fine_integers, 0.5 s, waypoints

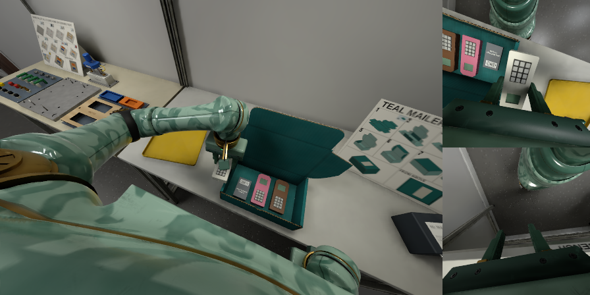R 184 -213 852, 9 -14 -99, 2 99 -14, 50. L 341 119 995, -3 1 -100, -9 100 1, 49. Base. Head 24 55. Camera 107 29 1444, 52 23 -82, 40 -91 0
18353,-21308,85197,189,30445,-2112,4961,34076,11916,99543,1423,-31106,-127,4907,0,0,0,4162,9615

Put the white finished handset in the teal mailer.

18364,-21318,85197,188,30444,-2098,4961,34911,-1636,99146,272,-31422,16,3907,-4,-6,0,4143,9614
